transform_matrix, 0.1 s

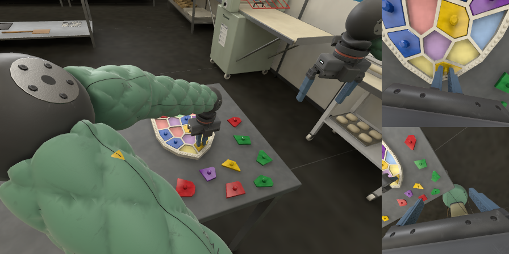R 638 69 307, 0 0 -100, 0 -100 0, 110. L 693 383 33, 0 0 -100, 31 -95 0, 13. Base. Camera 177 482 615, 72 -7 -69, -3 -100 8
right matrix: 1.000 0.000 -0.002 0.638 0.000 -1.000 -0.002 0.069 -0.002 0.002 -1.000 0.307; gripper: 0.110
left matrix: 0.951 0.308 0.001 0.693 0.308 -0.951 -0.001 0.383 0.000 0.001 -1.000 0.033; gripper: 0.013
base: 0.000 0.000 0.000

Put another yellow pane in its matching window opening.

left matrix: 0.951 0.308 0.001 0.693 0.308 -0.951 -0.001 0.383 0.001 0.001 -1.000 0.030; gripper: 0.009
